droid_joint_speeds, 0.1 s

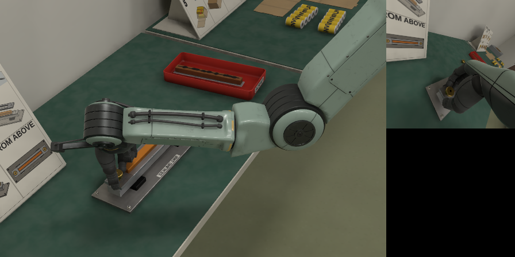R joints -53 32 68 -38 -101 88, 538 406 922, 0 0 -100, 75 -67 0, 32, tips 19 30 149, 31 82 150, 8 80 148, -13 50 72. Torso joints 740. Camera -263 871 1737, 60 -52 -61, -68 -74 -4

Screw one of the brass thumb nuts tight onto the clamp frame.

[0.03, -0.12, 0.23, 0.02, 0.14, -0.37, 0.67, 0.000, 0.000, 0.000, 0.000, 0.000, 0.000, 0.000, 0.006, 0.010, 0.001, -0.001, 0.019, 0.000]
